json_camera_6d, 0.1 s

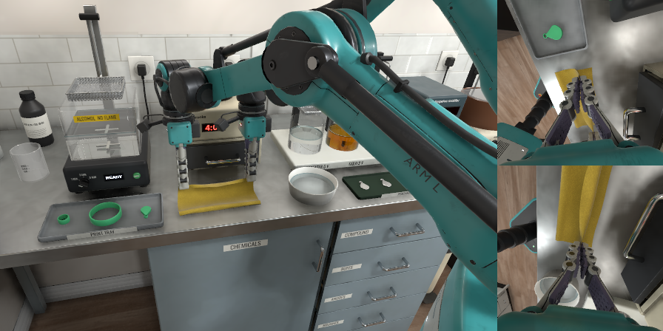R 5 22 857, -1 91 41, -24 -40 88, 1. L -162 39 816, -1 91 41, -24 -40 88, 2. Camera 1427, 4 -85 -53
{"right": {"position": [0.005, 0.022, 0.857], "rotation": [-0.970, 0.092, -0.225, -0.242, -0.401, 0.883], "gripper": 0.001}, "left": {"position": [-0.162, 0.039, 0.816], "rotation": [-0.970, 0.093, -0.226, -0.244, -0.401, 0.883], "gripper": 0.002}}

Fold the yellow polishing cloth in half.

{"right": {"position": [0.002, 0.036, 0.874], "rotation": [-0.970, 0.092, -0.224, -0.242, -0.389, 0.889], "gripper": 0.000}, "left": {"position": [-0.164, 0.054, 0.833], "rotation": [-0.970, 0.091, -0.227, -0.244, -0.398, 0.884], "gripper": 0.000}}
